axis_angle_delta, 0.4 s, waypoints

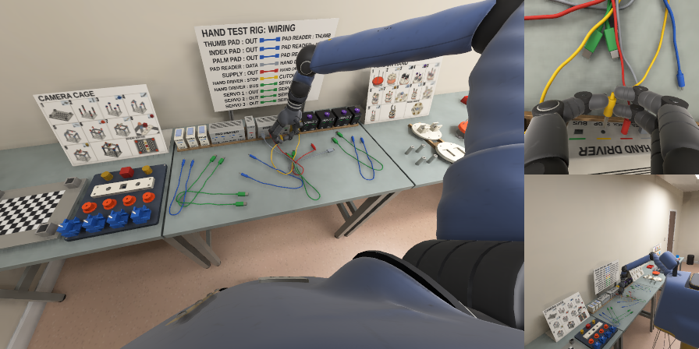R 756 -249 35, -1 20 -98, -18 96 20, 6, tips 0 -16 158, 15 13 160, -15 13 160. Base. Head -12 52. Camera 130 -22 614, 60 -12 -79, -21 -98 0

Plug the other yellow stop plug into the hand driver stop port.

position: 0.1 0.0 0.0; rotation: -0.09 -0.66 -0.75 0.5; gripper: 0.0; thumb: 0.0 0.6 -0.3; index: 0.0 -0.5 -0.2; middle: 0.0 -0.6 -0.3
base: 0.0 0.0 0.0
